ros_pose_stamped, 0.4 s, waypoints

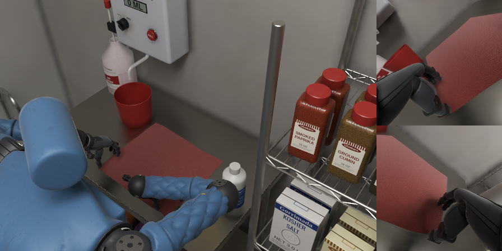R 393 -2 936, 2 0 -100, 99 -16 2, 66, tips 16 5 123, 27 89 125, 6 87 125, -16 88 121. L 399 326 938, 2 0 -100, -100 5 -2, 68, tips 17 -5 124, 27 -89 124, 6 -89 125, -16 -88 121. Camera -200 -662 2116, 55 49 -68, 64 -77 -4
right_pose: {position: {x: 0.3928, y: -0.0025, z: 0.9364}, orientation: {x: 0.761, y: 0.649, z: 0.006, w: 0.007}}
right_gripper: {position: 0.0665}
right_thumb: {thumb_x: 0.0165, thumb_y: 0.0052, thumb_z: 0.1233}
right_index: {index_x: 0.0274, index_y: 0.0889, index_z: 0.1246}
right_middle: {middle_x: 0.0056, middle_y: 0.0873, middle_z: 0.1249}
right_ring: {ring_x: -0.0162, ring_y: 0.0878, ring_z: 0.1214}
left_pose: {position: {x: 0.3988, y: 0.3261, z: 0.9377}, orientation: {x: -0.691, y: 0.723, z: -0.006, w: 0.008}}
left_gripper: {position: 0.0675}
left_thumb: {thumb_x: 0.0171, thumb_y: -0.0048, thumb_z: 0.1242}
left_index: {index_x: 0.0274, index_y: -0.0888, index_z: 0.1245}
left_middle: {middle_x: 0.0056, middle_y: -0.0889, middle_z: 0.1250}
left_ring: {ring_x: -0.0163, ring_y: -0.0880, ring_z: 0.1209}

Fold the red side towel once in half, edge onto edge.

right_pose: {position: {x: 0.3945, y: -0.0037, z: 0.9401}, orientation: {x: 0.753, y: 0.658, z: 0.008, w: 0.008}}
right_gripper: {position: 0.0683}
right_thumb: {thumb_x: 0.0165, thumb_y: 0.0044, thumb_z: 0.1232}
right_index: {index_x: 0.0277, index_y: 0.0892, index_z: 0.1245}
right_middle: {middle_x: 0.0056, middle_y: 0.0893, middle_z: 0.1248}
right_ring: {ring_x: -0.0167, ring_y: 0.0889, ring_z: 0.1211}
left_pose: {position: {x: 0.3929, y: 0.3282, z: 0.9392}, orientation: {x: -0.694, y: 0.720, z: -0.006, w: 0.008}}
left_gripper: {position: 0.0683}
left_thumb: {thumb_x: 0.0172, thumb_y: -0.0040, thumb_z: 0.1242}
left_index: {index_x: 0.0276, index_y: -0.0890, index_z: 0.1244}
left_middle: {middle_x: 0.0056, middle_y: -0.0895, middle_z: 0.1250}
left_ring: {ring_x: -0.0167, ring_y: -0.0892, ring_z: 0.1205}
